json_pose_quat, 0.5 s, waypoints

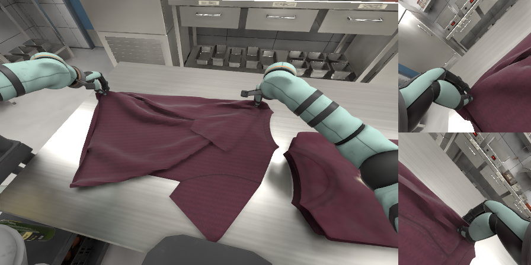R 662 -85 23, 0 1 -100, 100 0 0, 0, tips 13 37 102, 17 48 105, 5 48 105. L 589 493 69, 10 1 -99, -99 -13 -10, 0, tips 14 -35 103, 18 -47 105, 3 -47 104. Base. Head 12 42. Camera 181 19 468, 57 15 -81, 20 -98 -4
{"right": {"position": [0.662, -0.085, 0.023], "rotation": [0.003, -0.707, -0.707, 0.000], "gripper": 0.000, "thumb": [0.013, 0.037, 0.102], "index": [0.017, 0.048, 0.105], "middle": [0.005, 0.048, 0.105]}, "left": {"position": [0.589, 0.493, 0.069], "rotation": [0.038, -0.752, 0.658, -0.033], "gripper": 0.000, "thumb": [0.014, -0.035, 0.103], "index": [0.018, -0.047, 0.105], "middle": [0.003, -0.047, 0.104]}, "base": [0.000, 0.000, 0.000], "head": [0.209, 0.735]}

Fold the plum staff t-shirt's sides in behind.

{"right": {"position": [0.662, -0.084, 0.023], "thumb": [0.017, 0.063, 0.086], "index": [0.017, 0.027, 0.094], "middle": [0.004, 0.037, 0.099]}, "left": {"position": [0.608, 0.499, 0.123], "rotation": [0.095, -0.735, 0.665, -0.085], "thumb": [0.018, -0.065, 0.085], "index": [0.016, -0.025, 0.093], "middle": [0.004, -0.036, 0.099]}}
